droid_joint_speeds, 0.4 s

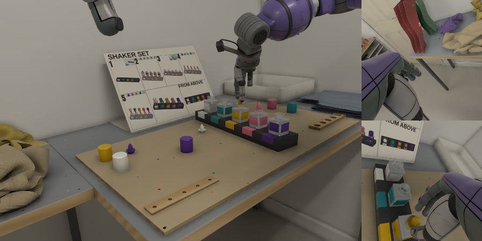R joints 129 68 -119 116 -124 92 -58, 459 -381 122, 0 0 -100, 33 -94 0, 25, tips 15 27 124, 24 67 126, 7 66 125, -10 41 65. L joints 104 77 -46 127 73 -103 60, 431 329 331, 0 1 -100, -94 -34 0, 96, tips 15 12 123, 21 -106 124, 4 -106 125, -13 -107 122. Torso joints 437. Base. Camera 247 464 318, 43 -85 -30, -90 -44 -5

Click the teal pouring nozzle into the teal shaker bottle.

[-0.03, 0.43, -0.07, 0.22, -0.27, -0.12, -0.20, 0.80, 0.000, 0.013, -0.002, 0.000, -0.010, -0.002, 0.000, -0.005, -0.002, 0.000, -0.002, -0.001, 0.00, 0.00, 0.00, -0.01, 0.00, 0.00, 0.00, 0.00, 0.000, 0.000, 0.000, 0.000, 0.000, 0.000, 0.000, 0.000, 0.000, 0.000, 0.000, 0.000, 0.000, 0.000, 0.000, 0.000]
